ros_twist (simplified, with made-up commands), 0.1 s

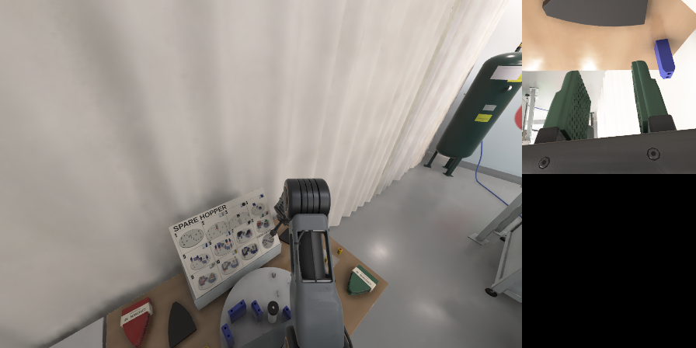R 525 -241 951, 20 -35 -91, 87 49 0, 39. Base. Camera 21 132 1643, 78 -33 -54, -39 -92 0

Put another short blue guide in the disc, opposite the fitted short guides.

twist: {linear: {x: 0.000, y: 0.000, z: 0.000}, angular: {x: 0.00, y: 0.00, z: 0.00}}
gripper: {position: 0.039}
cmd_vel: {linear: {x: 0.023, y: 0.000}, angular: {z: -0.03}}
